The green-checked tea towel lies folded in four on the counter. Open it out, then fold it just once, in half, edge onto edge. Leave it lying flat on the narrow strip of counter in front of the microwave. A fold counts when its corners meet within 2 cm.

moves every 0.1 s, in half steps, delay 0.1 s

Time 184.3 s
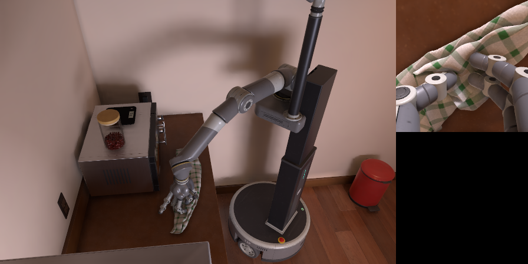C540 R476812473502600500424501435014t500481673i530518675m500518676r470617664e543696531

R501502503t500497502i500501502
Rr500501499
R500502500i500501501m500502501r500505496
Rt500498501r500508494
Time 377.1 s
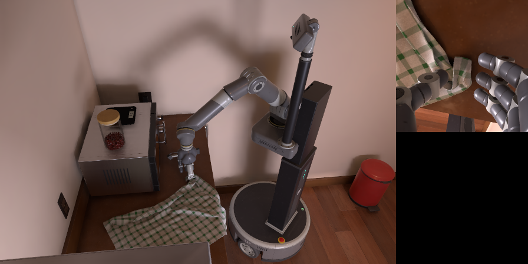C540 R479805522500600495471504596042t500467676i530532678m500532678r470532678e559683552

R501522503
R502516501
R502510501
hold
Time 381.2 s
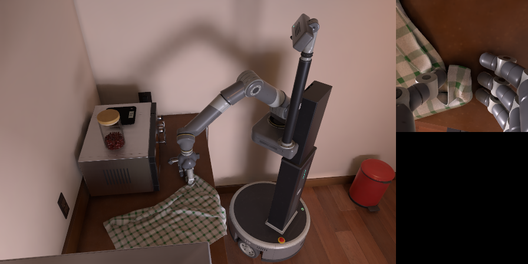C540 R479813522500600494472506596045t500465676i530533678m500533678r470533678e556687551

R503500495t500506499i500497500m500496500r500497500
R502500496t500506499i500496500m500495500r500496500
R502500496t500506499i500496500m500496500r500496500
R502502496i500496500m500496500r500496500
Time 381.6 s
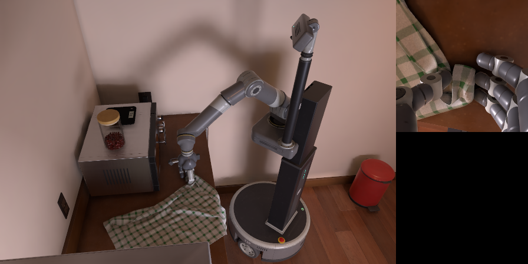C540 R480814521500600494472506596031t500473674i530529677m500528677r470529677e556687551

R500502496t500505499i500496499m500496499r500496499
R500502496t500504500i500496500m500496500r500496500
R502502496t500504500r500496500
R502502496t500504500i500497500m500497500
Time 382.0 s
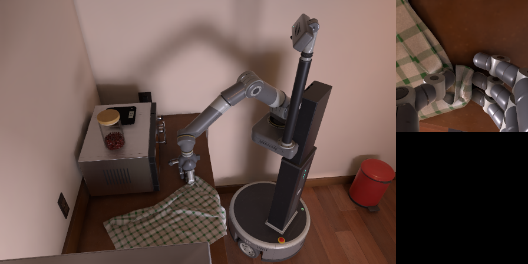C540 R480814520500600494472506596022t500478673i530524677m500523677r470524677e556687550

R502502496i500497500m500497500r500496500
R502502496t500504500i500497500m500496500r500496500
R502502496i500497500
R503502495t500504500i500497500m500496500r500497500
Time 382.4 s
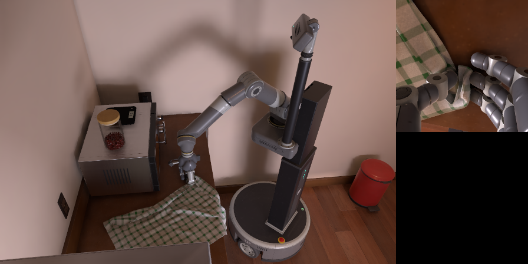C540 R480814519500600494472506596015t500482673i530520677m500520677r470520677e556688550

Rt500504499i500497499r500497499
R502502496i500497499m500496499r500497499
R502502496t500503499i500497499r500497499
R500502496i500497500r500497500
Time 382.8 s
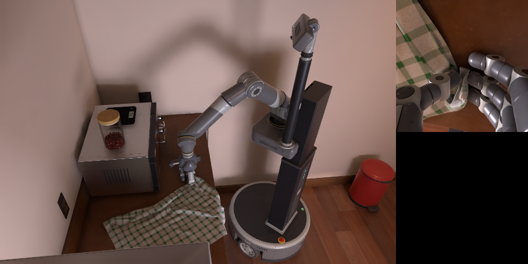C540 R480814518500600494472506596008t500485673i530517676m500517677r470517676e557688550

R500500496m500498500
R502500496t500502500m500498500
R502500496i500499500m500498500r500498500
Rt500502500i500499500m500498500
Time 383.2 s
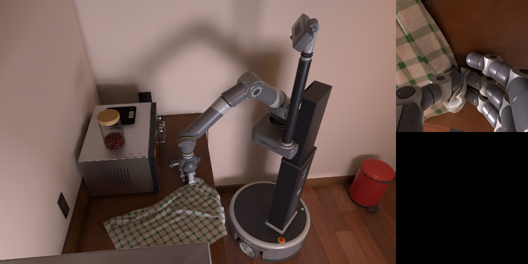C540 R481814517500600494472506596005t500487673i530515676m500515676r470515676e557688549

R501502498t500502500i500498500m500498500r500498500
R500502500m500498500
Rt500502500m500497500r500498500
Rt500503499i500499500
Ri500499500r500498500
Ri500498500m500497500
hold
Rt500503499
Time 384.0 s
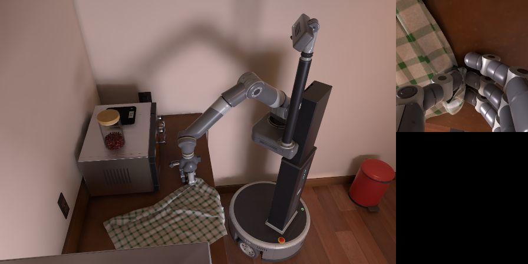C540 R481814517500600494472506596001t500489673i530511676m500513677r470512677e557688549

Rm500496499r500498500
R502496501500502500500t500505499i500499500
R503490504500504500500t500505498i500498500m500495499r500498499
R503480506500506500500t500506498r500498499
R503470511500510500500
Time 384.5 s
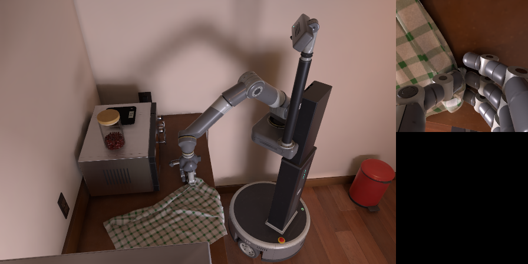C540 R481813517500600494474506596001t500490673i530510676m500513677r470510676e557687549

R504466513500514500500i500499500m500494498r500498500
R505470516500516500500i500499500
R505478516500518500500t500506498
R506488519500518500500i500499500m500493498
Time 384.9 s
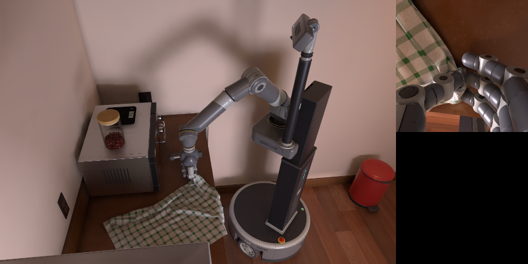C540 R482806520499600494484506599000t500490673i530508676m500514678r470508676e561683551

R505494521499520497500r500499500
R507494522497524496500i500499500
R510496525496528498500m500492498r500499500
R509496530496530498500t500507498i500499500
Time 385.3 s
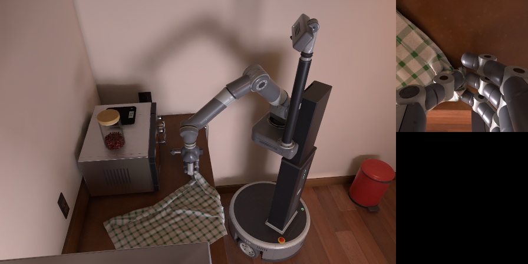C540 R484804525499600493502507600000t500490674i530508676m500514678r470507676e563680553

R509496530497532496500r500499500
R509498530496532495500t500507497
R509498530496530495500t500507497i500498500m500491497r500498500
R508498529497528496500
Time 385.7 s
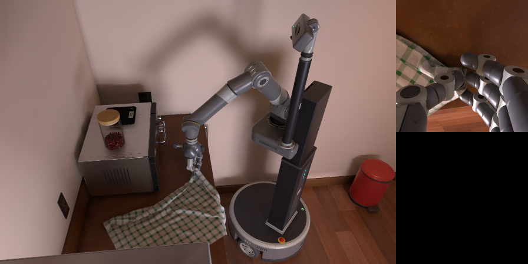C540 R487804532500599490526510596000t500491674i530507676m500514679r470507676e565678555

R508498524497526496500t500508497m500490497
R507500522497524496500
R504500518496518498500
R503500511498512499500r500498499
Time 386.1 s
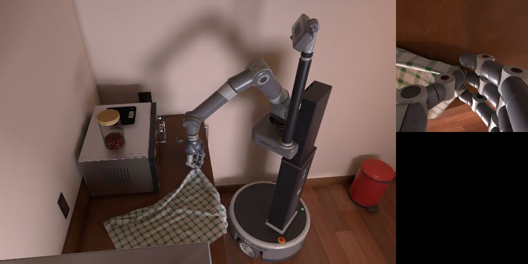C540 R488804537500599487544511589000t500491675i530505676m500514679r470506676e566676557

R502500505498506499500t500508496i500499499m500489496
hold
R500500500i500499500
hold
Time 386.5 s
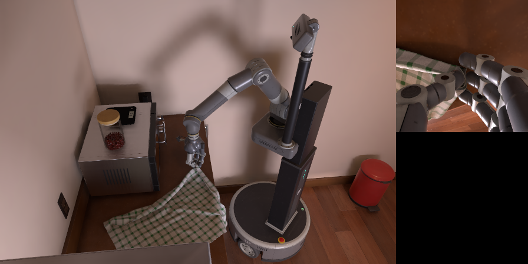C540 R489804538500599486548512587000t500491674i530504675m500515679r470505676e566675558

hold
hold
hold
hold
